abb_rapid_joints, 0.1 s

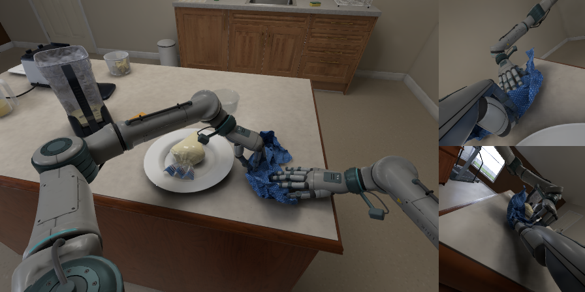R joints 78 19 95 62 -28 -78 -54, 554 77 869, -8 26 -96, -26 93 27, 27, tips 55 104 75, 27 140 92, 4 151 95, -17 142 92, -39 121 81. L joints 77 72 102 93 -31 -73 -36, 536 237 923, 0 -23 -97, -37 90 -21, 0, tips 16 -43 119, 21 -57 122, 4 -57 123, -13 -52 120, -28 -54 107. Torso joints 757. Camera 116 49 1420, 59 44 -68, 59 -81 0
T_ROB_R: MoveAbsJ [78.0,18.8,95.3,62.0,-28.0,-78.3,-53.6], vmax, fine, tool0;
T_ROB_R: g_MoveTo 26.6;
T_ROB_R: Set_thumb [55.0,103.9,74.8];
T_ROB_R: Set_index [26.6,140.3,92.3];
T_ROB_R: Set_middle [4.3,150.6,95.3];
T_ROB_R: Set_ring [-17.2,142.4,91.8];
T_ROB_R: Set_little [-39.4,120.8,80.6];
T_ROB_L: MoveAbsJ [76.7,71.7,102.3,92.7,-30.8,-73.4,-36.5], vmax, fine, tool0;
T_ROB_L: g_MoveTo 0.0;
T_ROB_L: Set_thumb [15.7,-42.9,119.5];
T_ROB_L: Set_index [20.7,-56.8,121.6];
T_ROB_L: Set_middle [4.4,-56.9,122.8];
T_ROB_L: Set_ring [-12.8,-52.0,119.8];
T_ROB_L: Set_little [-27.8,-53.9,107.0];
Set_torso [757.4];

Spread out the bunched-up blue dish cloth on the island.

T_ROB_R: MoveAbsJ [78.1,18.9,95.3,61.0,-27.3,-79.5,-54.0], vmax, fine, tool0;
T_ROB_R: g_MoveTo 25.8;
T_ROB_R: Set_thumb [55.2,103.8,74.9];
T_ROB_R: Set_index [26.6,140.2,92.6];
T_ROB_R: Set_middle [4.3,149.5,97.5];
T_ROB_R: Set_ring [-17.2,142.6,91.8];
T_ROB_R: Set_little [-39.4,120.9,80.8];
T_ROB_L: MoveAbsJ [76.3,71.4,102.0,92.3,-30.9,-73.5,-36.7], vmax, fine, tool0;
T_ROB_L: g_MoveTo 3.8;
T_ROB_L: Set_thumb [14.7,-38.6,121.4];
T_ROB_L: Set_index [20.7,-57.0,121.4];
T_ROB_L: Set_middle [4.4,-56.3,122.9];
T_ROB_L: Set_ring [-12.8,-52.3,119.8];
T_ROB_L: Set_little [-27.8,-53.8,107.3];
